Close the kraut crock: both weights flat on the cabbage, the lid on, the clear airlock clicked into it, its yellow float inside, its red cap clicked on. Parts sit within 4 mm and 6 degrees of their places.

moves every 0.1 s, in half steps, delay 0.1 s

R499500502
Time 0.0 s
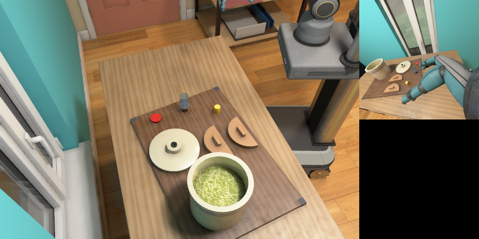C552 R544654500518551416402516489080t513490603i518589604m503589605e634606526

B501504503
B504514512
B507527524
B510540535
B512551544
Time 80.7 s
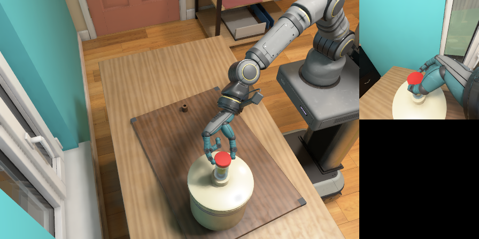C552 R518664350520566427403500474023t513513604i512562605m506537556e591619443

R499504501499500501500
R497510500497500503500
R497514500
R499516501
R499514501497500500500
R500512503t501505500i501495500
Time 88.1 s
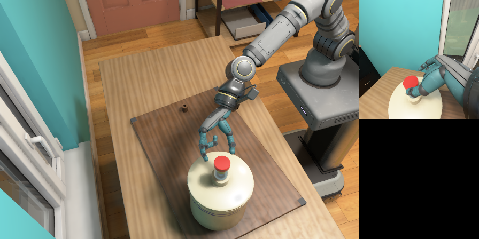C552 R515663354520564426403500474037t512505604i512573605m506537561e591619445

R440456594
R440458597
R447464584
R459470565
R476482541
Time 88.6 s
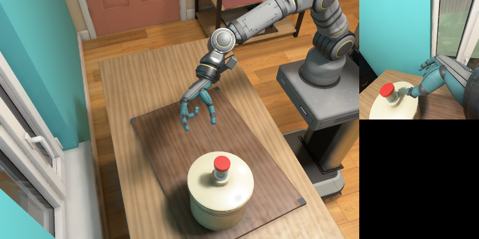C552 R505656370520564426403500474038t513505604i513574605m506537562e589617450

R488490522
hold
hold
hold
hold
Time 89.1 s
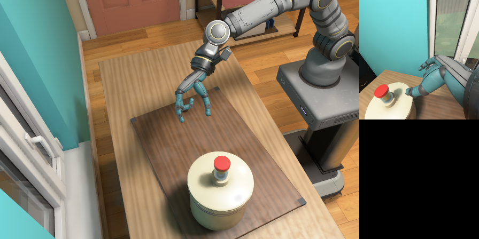C552 R502653375520564426403500474038t513505604i513574605m506537562e588618452

hold
hold
hold
hold
hold
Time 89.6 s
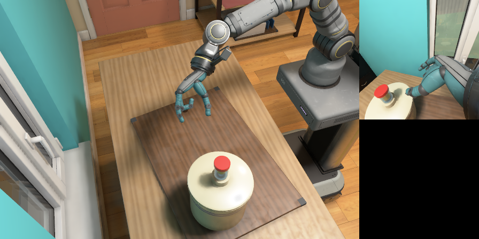C552 R502653375520564426403500474038t513505604i513574605m506537562e588618452

done
